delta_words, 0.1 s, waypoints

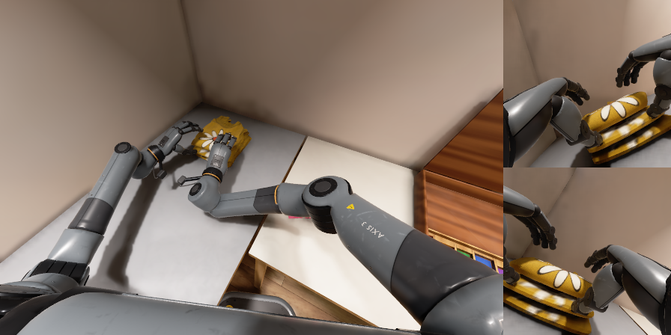R -109 511 502, 9 58 81, 29 -79 53, 72, tips 18 3 124, 28 91 125, 6 91 124, -17 91 121. L -216 507 544, 63 57 53, -27 80 -53, 72, tips 17 -2 124, 28 -91 125, 6 -91 125, -17 -91 121. Base. Camera 1371, 0 78 63, 100 0 0

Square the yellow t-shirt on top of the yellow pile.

R down 2 away 1 tipaway 0 open 3t499497499i500500500r500500500 L down 2 away 2 tipnear 1 open 1t500501500i500500500m500500500r500500500 B500500500
